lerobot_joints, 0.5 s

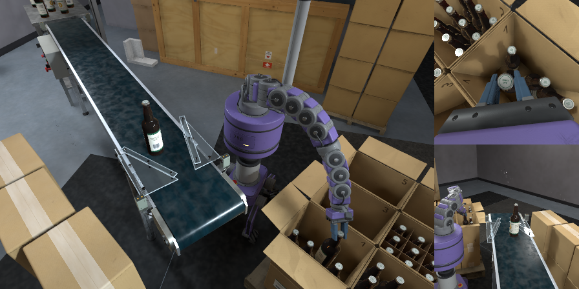R joints -26 25 -27 14 -32 7 -107, 446 593 805, 45 32 -83, 60 -80 1, 32. Torso joints 109. Base. Camera 1191 403 1875, -64 -34 -69, -47 88 0
{"j1.pos": -26.0, "j2.pos": 25.0, "j3.pos": -27.0, "j4.pos": 14.0, "j5.pos": -32.4, "j6.pos": 7.2, "j7.pos": -107.4, "grip.pos": 34, "t1.pos": 108.8, "forward.pos": 0.0, "left.pos": 0.0, "turn_left.pos": 0.0}

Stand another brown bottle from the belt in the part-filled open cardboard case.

{"j1.pos": -17.9, "j2.pos": 30.7, "j3.pos": -29.5, "j4.pos": 10.5, "j5.pos": -52.2, "j6.pos": 9.8, "j7.pos": -97.8, "grip.pos": 0, "t1.pos": 109.1, "forward.pos": 0.0, "left.pos": 0.2, "turn_left.pos": 0.0}
